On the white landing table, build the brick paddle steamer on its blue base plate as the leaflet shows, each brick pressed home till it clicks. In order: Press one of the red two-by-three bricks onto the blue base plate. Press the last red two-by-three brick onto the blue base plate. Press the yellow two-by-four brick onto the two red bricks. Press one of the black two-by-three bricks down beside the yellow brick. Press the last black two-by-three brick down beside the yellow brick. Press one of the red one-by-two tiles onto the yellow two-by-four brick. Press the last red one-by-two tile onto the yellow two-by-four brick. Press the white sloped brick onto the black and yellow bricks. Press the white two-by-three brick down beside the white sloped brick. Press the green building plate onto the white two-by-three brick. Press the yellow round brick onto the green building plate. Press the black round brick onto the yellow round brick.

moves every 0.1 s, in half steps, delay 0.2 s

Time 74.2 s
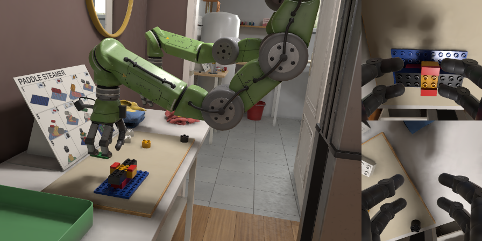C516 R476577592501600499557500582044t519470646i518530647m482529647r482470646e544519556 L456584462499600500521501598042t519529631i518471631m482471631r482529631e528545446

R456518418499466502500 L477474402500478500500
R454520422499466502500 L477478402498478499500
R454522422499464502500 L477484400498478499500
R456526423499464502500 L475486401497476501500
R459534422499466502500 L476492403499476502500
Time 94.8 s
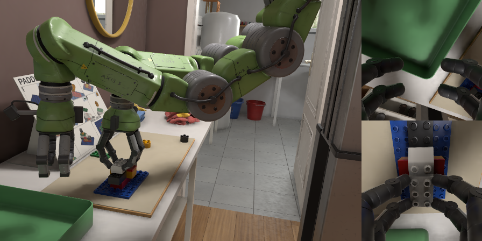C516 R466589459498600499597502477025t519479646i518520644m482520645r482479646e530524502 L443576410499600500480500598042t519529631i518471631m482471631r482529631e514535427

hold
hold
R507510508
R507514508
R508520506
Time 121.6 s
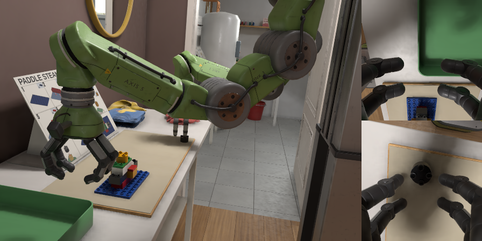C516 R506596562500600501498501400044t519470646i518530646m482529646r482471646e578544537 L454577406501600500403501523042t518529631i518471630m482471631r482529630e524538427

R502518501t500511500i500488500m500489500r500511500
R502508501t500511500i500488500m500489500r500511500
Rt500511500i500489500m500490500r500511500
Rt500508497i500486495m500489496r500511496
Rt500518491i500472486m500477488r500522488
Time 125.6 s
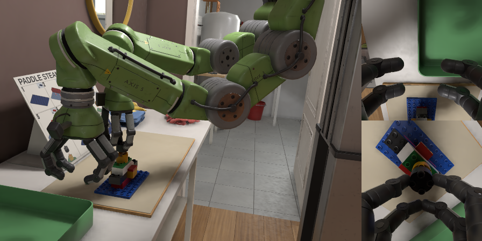C516 R463577459499600500553500415024t518480646i518520646m482505641r482495641e528520501 L454577406501600500403501523042t518529631i518471630m482471631r482529630e524538427

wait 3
Ri501460478m500478486
hold
hold
R503504503
R503510503
R503516503
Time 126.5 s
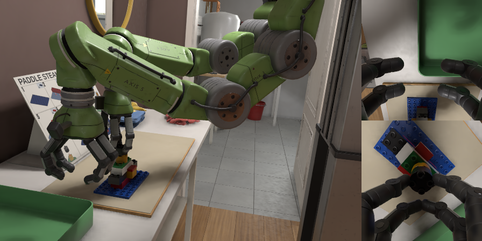C516 R463578459500600500552500415024t518480646i518520646m482505641r482495641e528520501 L454577406501600500403501523042t518529631i518471630m482471631r482529630e524538427

R503518503
R503516503
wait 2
R505510504
R505506504t500522491i501468485m500483490r500517490
R505504504t500508497i500488496m500494497r500506497
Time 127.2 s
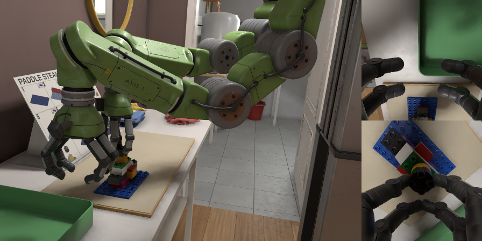C516 R463579459500600500552500415024t518480646i518520646m482505641r482495641e527520501 L454577406501600500403501523042t518529631i518471630m482471631r482529630e524538427

Rt500499500i500500501m500501500r500499500
R505502504t500499500i500501500r500499500
Rt500498500i500501500m500501500r500499500
Rt500498500i500501499m500502500r500498500
Rt500494500i500504499m500508501r500492501
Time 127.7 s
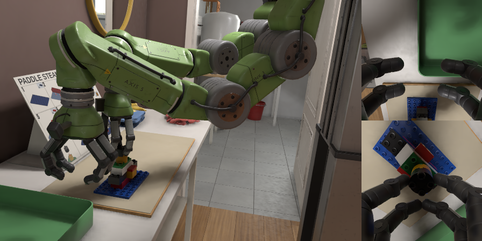C516 R463580459500600500552500415029t518478646i518523647m482507642r482493642e528521501 L454577406501600500403501523042t518529631i518471630m482471631r482529630e524538427

Rt500492500i500508499m500517503r500484503
Rt500495501i500507500m500518504r500483504
Ri500504501m500514504r500486504
Rm500508502r500491502
R502490501t500495500i500505500m500509501r500490501
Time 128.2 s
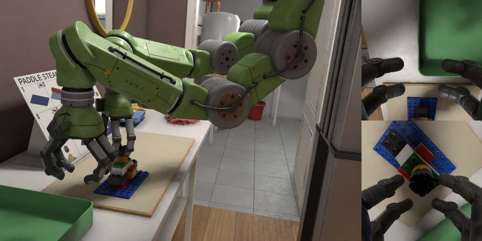C516 R463580460500600500552500415044t518470646i518530646m482523645r482478645e528521501 L454577406501600500403501523042t518529631i518471630m482471631r482529630e524538427

R502478501t500492500i500508500m500511500r500489500
R507462508
R517450521
R527450541
R540464567
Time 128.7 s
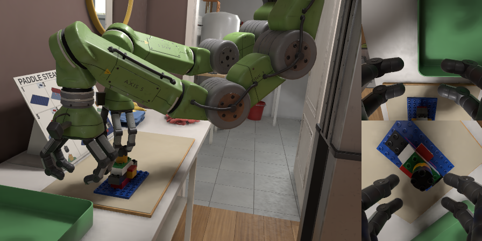C516 R463575460499600500552500415058t518463647i518537647m482536646r482464646e528520502 L454577406501600500403501523042t518529631i518471630m482471631r482529630e524538427

R550480582
R558490586
R551500576503500499500
R541508560
R525510538
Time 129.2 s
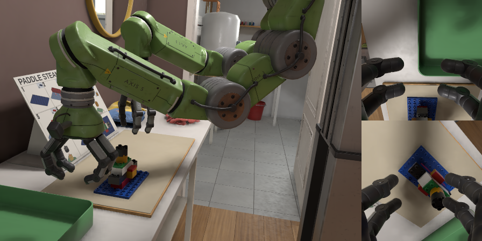C516 R474568478499600499552500415060t518463647i518538647m482537646r482463646e539526512 L454577406501600500403501523042t518529631i518471630m482471631r482529630e524538427

R512506517
hold
hold
R503500503
hold
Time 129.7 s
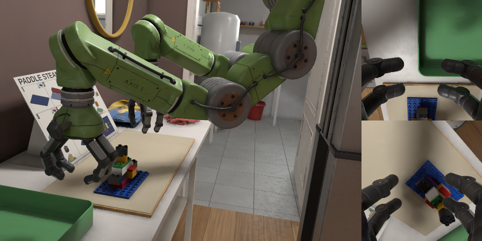C516 R478569484499600500552501415060t518463647i518538647m482537646r482463646e545529517 L454577406501600500403501523042t518529631i518471630m482471631r482529630e524538427

hold
R503500503
hold
hold
hold
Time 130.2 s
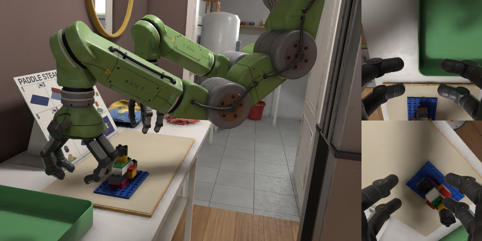C516 R479570484499600500552501415060t518463647i518538647m482537646r482463646e545529517 L454577406501600500403501523042t518529631i518471630m482471631r482529630e524538427

hold
hold
hold
hold
hold
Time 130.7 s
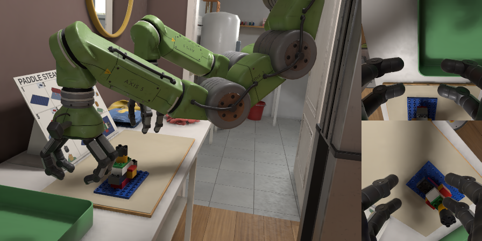C516 R479570484499600500552501415060t518463647i518538647m482537646r482463646e545529517 L454577406501600500403501523042t518529631i518471630m482471631r482529630e524538427

hold
hold
hold
hold
hold
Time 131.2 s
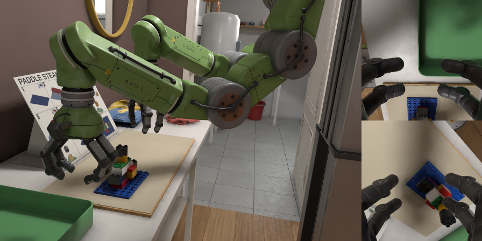C516 R479570484499600500552501415060t518463647i518538647m482537646r482463646e545529517 L454577406501600500403501523042t518529631i518471630m482471631r482529630e524538427

done
